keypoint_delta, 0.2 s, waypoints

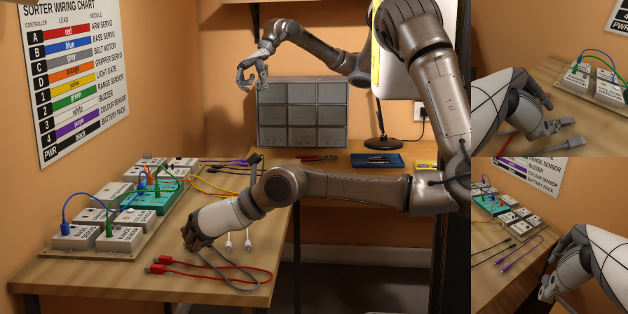R 45 343 1915, 6 94 -34, -98 0 -17, 10, tips 17 32 122, 18 70 123, 6 47 80, -11 44 71. L -97 496 1110, -35 71 61, 87 0 50, 10, tips 15 -32 134, 17 -69 135, 7 -47 80, -11 -43 71. Base. Camera 545, -1 28 96, 100 4 0

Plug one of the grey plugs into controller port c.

R499501501505499500496499498t500501499i500499499m500501500r500500500 L484520526496500498504500502t500500500i500500500m500500499r500500500 B500500500
